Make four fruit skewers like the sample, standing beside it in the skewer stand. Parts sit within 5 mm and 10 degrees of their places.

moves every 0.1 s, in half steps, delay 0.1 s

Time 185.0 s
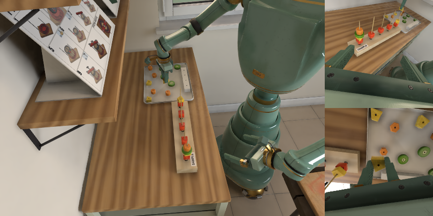C546 R491708501498600500458500591027e536661558 L556690378440545566574500568110e652660377

R514464466500464498500
R513464470500462500497
R511466470500462500497
R513466470500464500497e479492481
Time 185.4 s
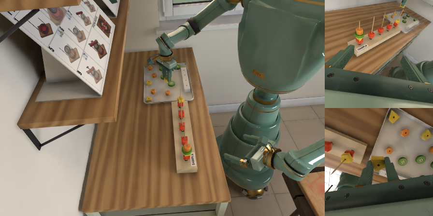C546 R494701494499600499435500576027e532659555 L556690378440545566574500568110e652660377

R515468468500464500497
R516474463500462498497
R513478462500462498497
R515482459500462500497e477488473
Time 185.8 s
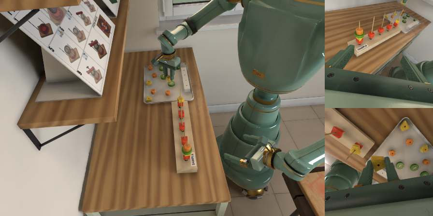C546 R497694487499600499416500554027e527657550 L556690378440545566574500568110e652660377

R517486459500464500497
R518492456500464500500
R518496454500462500500e485498465
R518498454500462500500e482494467
